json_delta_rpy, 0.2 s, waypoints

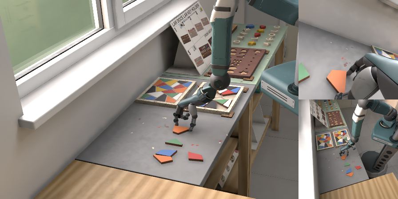R 335 402 16, -16 30 -94, 88 47 0, 34, tips 15 13 124, 15 81 125, 6 44 75. Base. Camera -1030 974 866, 85 -28 -44, -34 -94 -8

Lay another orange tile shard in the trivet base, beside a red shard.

{"arm": {"position": {"x": 4.1, "y": 4.0, "z": 0.2}, "rotation": {"roll": -4.6, "pitch": -2.6, "yaw": 6.2}, "thumb": {"thumb_x": 0.1, "thumb_y": -0.2, "thumb_z": -0.4}, "index": {"index_x": 0.0, "index_y": -0.4, "index_z": -0.3}, "middle": {"middle_x": 0.0, "middle_y": 0.0, "middle_z": 0.3}}, "base": {"forward": 0.1, "left": 0.0, "turn_left": 0.0}}
